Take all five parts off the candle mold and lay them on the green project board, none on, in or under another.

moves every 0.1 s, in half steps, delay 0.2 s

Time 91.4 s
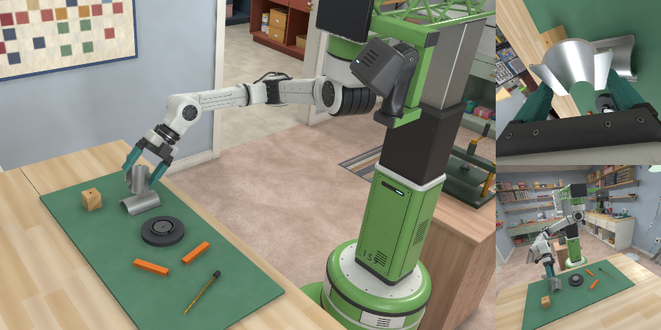C531 R433687536447572456569567526083e535643606

R466516553467560461500
R468520551467560461500
R468522551469562462500
R470526549468562464500
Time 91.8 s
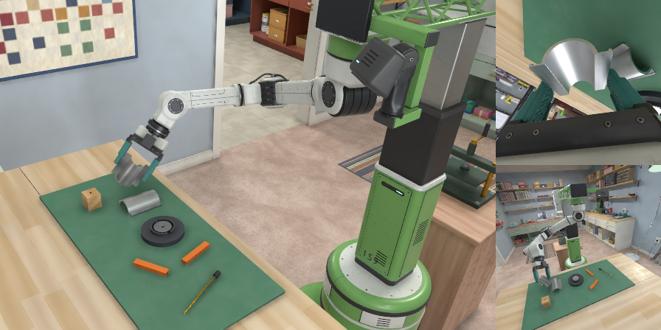C531 R425690548450577460587544476083e531644604

R471532545470560466500
R477540538473554469500
R485540526484538479500
R493534515492522488514
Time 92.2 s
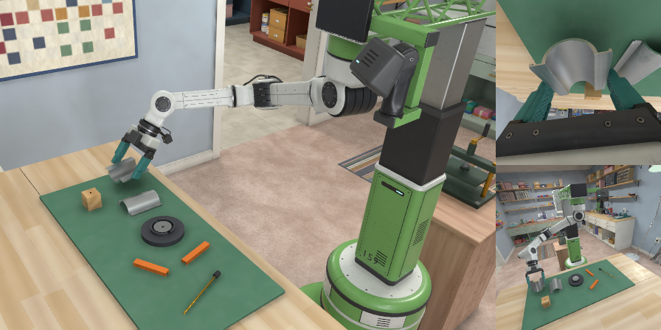C531 R419697558454581462573510433083e526645601

R497520506
hold
R500502500500500500500
hold
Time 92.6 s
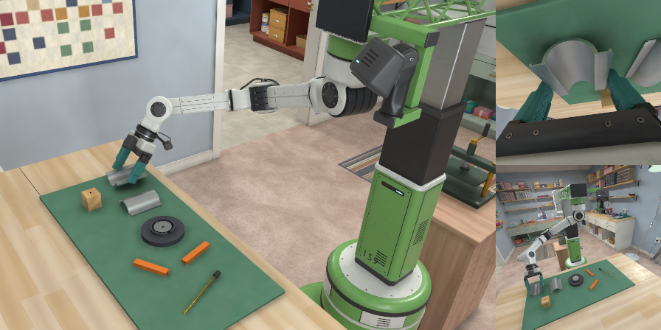C531 R417703561456582464563500423089e524647598

hold
hold
hold
hold
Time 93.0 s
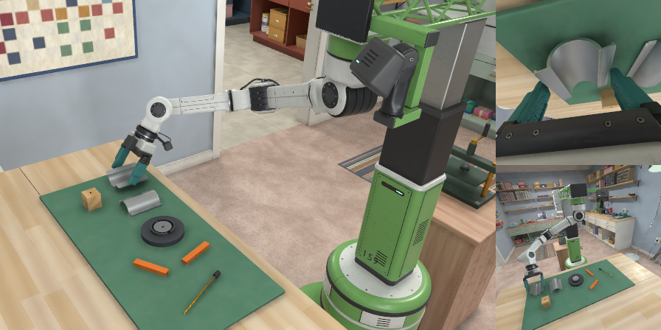C531 R417703561456582464563500422094e524647598

hold
hold
hold
R502476500
R502450502500500502500
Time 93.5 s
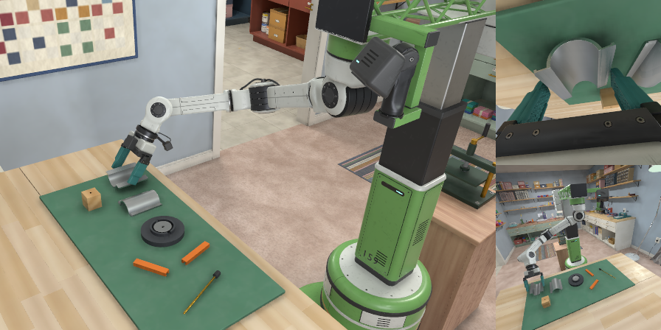C531 R417703561456582464563500423094e524647598

R505424505497500506500
R511410508493500507500
R518402514490500510500
R523400519487500514500
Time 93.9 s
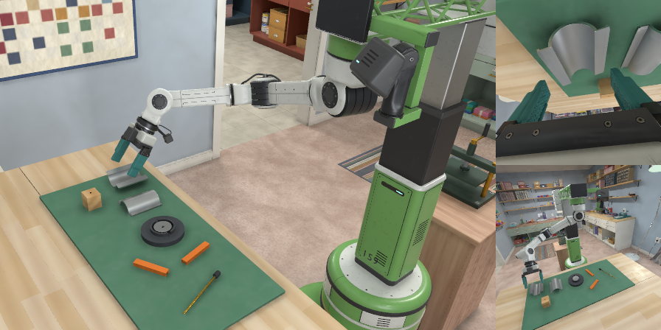C531 R418694561454581463563501423094e525643601

R527408521486500518500
R528418522484500519500
R523440519487498516500
R514462513490498510500
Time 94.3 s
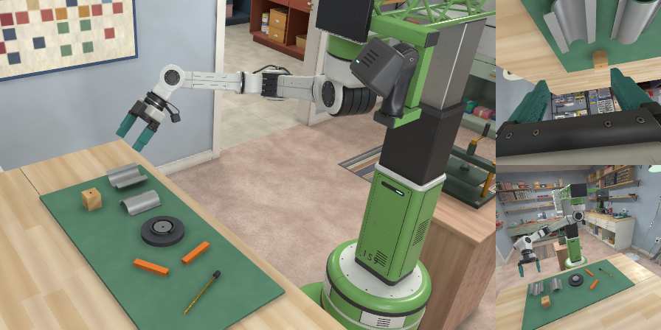C531 R422673565446573457563500422094e534639607

R507482505495500505500
hold
hold
hold
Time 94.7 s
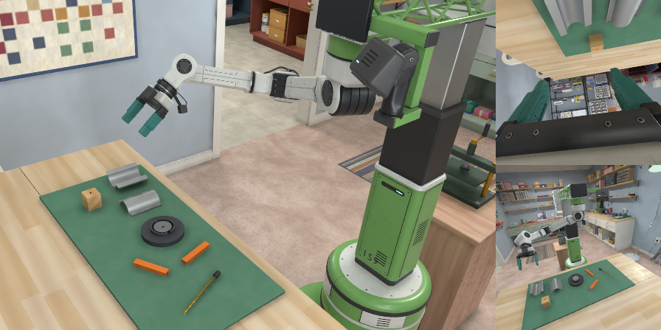C531 R426664568441565452563500422094e541641609

hold
hold
hold
hold
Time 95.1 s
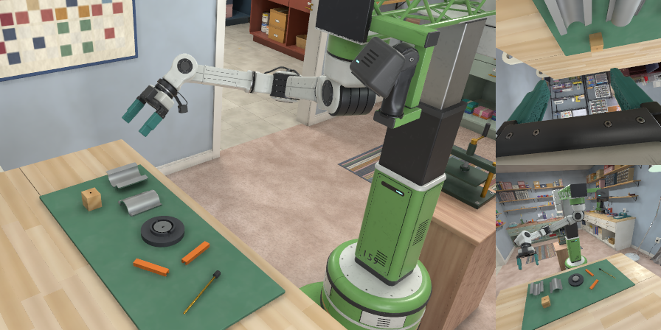C531 R426664568441565452563500422094e541641609

hold
hold
hold
hold
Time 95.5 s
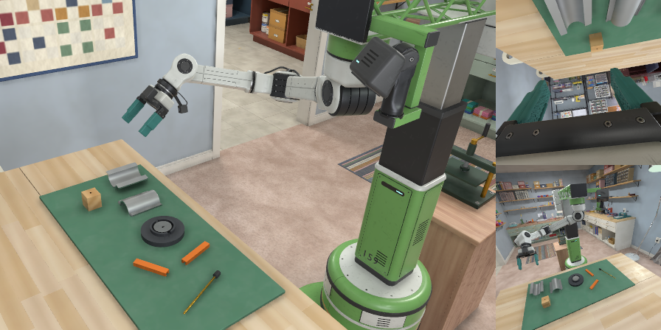C531 R426664568441565452563500422094e541641609

done
